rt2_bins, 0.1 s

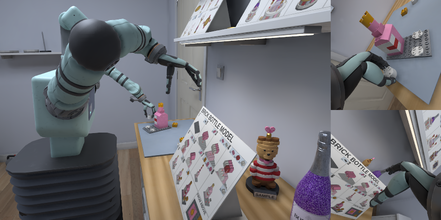R 412 -264 383, 16 -27 -95, 93 -27 24, 81, tips 13 -10 103, 18 89 104, 3 89 105. L 391 443 62, 0 0 -100, -91 41 0, 28, tips 13 -18 105, 18 -59 106, 4 -58 105. Base. Camera 228 -883 504, 19 94 -29, 98 -20 -2

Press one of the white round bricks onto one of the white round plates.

0 128 128 128 128 128 128 0 128 128 128 128 128 128 128 128 128 119 125 128 128 128 116 179 128 128 128 128 128 128 128 128 128 128 128 128
